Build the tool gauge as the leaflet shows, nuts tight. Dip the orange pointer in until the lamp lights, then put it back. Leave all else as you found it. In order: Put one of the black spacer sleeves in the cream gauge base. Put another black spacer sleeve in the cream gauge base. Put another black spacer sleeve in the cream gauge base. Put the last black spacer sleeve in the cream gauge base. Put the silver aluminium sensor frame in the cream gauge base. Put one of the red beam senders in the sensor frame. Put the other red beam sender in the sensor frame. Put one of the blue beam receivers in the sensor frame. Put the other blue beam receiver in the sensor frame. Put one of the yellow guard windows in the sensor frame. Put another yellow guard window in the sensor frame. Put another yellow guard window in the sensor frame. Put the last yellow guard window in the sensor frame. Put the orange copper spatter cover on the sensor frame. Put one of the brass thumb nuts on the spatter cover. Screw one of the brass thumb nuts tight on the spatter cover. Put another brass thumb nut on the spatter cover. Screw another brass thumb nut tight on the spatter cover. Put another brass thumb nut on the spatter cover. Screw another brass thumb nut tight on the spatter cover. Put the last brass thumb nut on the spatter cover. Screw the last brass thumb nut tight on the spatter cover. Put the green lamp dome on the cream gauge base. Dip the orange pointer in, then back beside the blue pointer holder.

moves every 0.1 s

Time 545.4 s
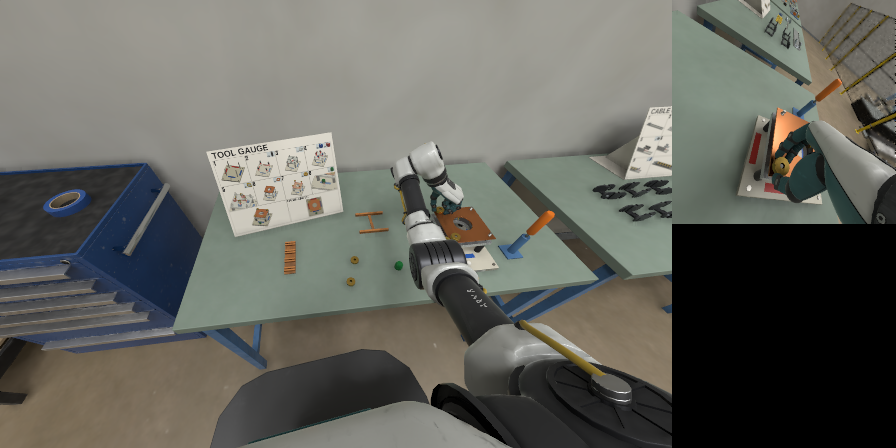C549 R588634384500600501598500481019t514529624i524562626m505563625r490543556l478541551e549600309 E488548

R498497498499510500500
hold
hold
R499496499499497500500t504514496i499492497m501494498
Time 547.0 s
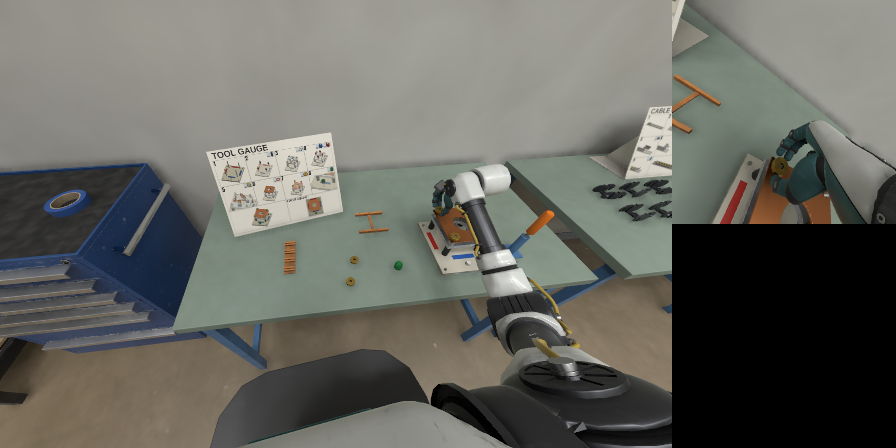C549 R587634384502600500487501599028t515525624i523568626m506568625r490541562l479539557e584608284 E488548

R499498499500450502500r500500502
R500498500500452502500r500500502l500500502
R501498499500455501500r500500502
R500498499500458501500r500500502l500500502
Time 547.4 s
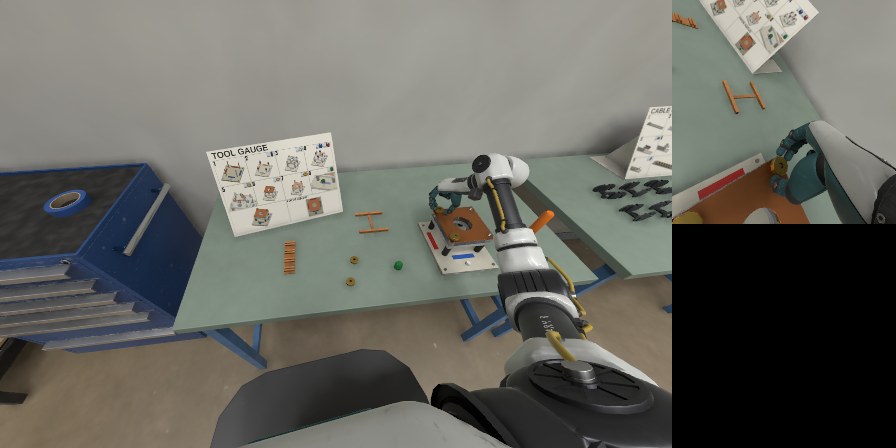C549 R588634384501600500429500571029t515525624i523568626m506569625r490541565l479539559e588599291 E488548

R499498499500461501500
R498497499500471500500
R498497498500486500500
hold
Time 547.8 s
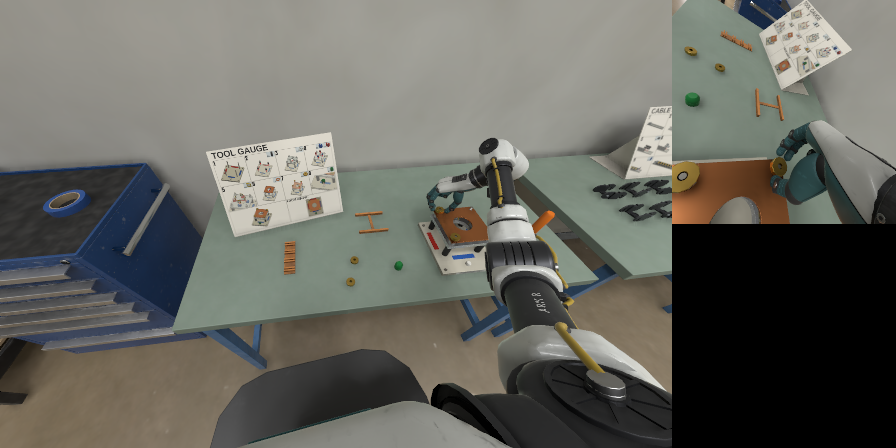C549 R587634384500600500410500544029t515525624i523568626m506569625r490541566l479539560e582591302 E488548

Rr500499500
R499498498
Rt500504500i500494500m500495500
R498500499
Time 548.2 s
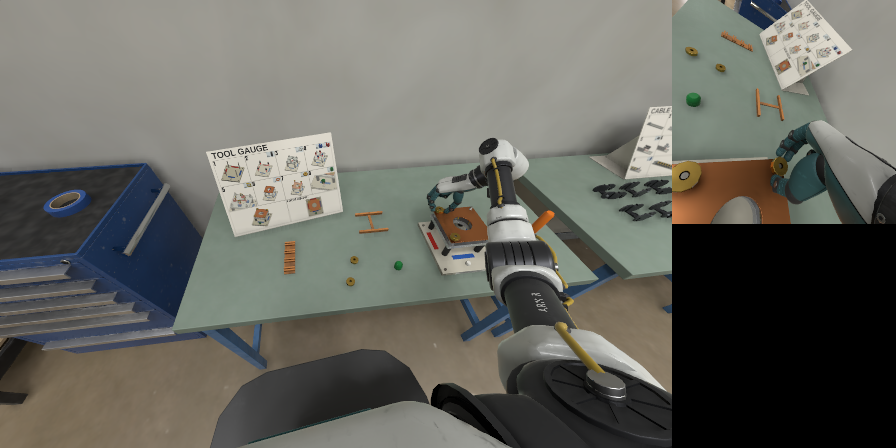C549 R587634384500600500410500544025t515526624i524565626m506566625r490540566l479539560e582591302 E488548

R498500498500501499500t500501500i500494500m500495500
R498499498500502499500t500499500i500499500m500495500
R499499498500502500500t501503499i500497499m500499499
R500499498500503500500t501512497i499495498m500497498r500501499l500500498
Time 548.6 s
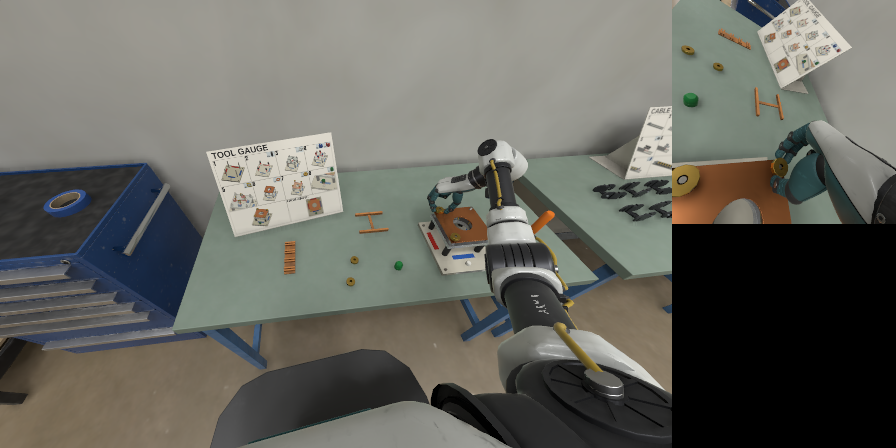C549 R587634384500600500411500546023t515525624i524563626m506563625r490540566l479539560e582592302 E488548

R500499498500508500500t502519495i499491497m500494497r500500497
R500499498500523500500t502519495m500493497l501500497
R500499498500536500500i499491497m499492497r500500497
R499498498501544500500t503519495i498490497r500500497l501501497
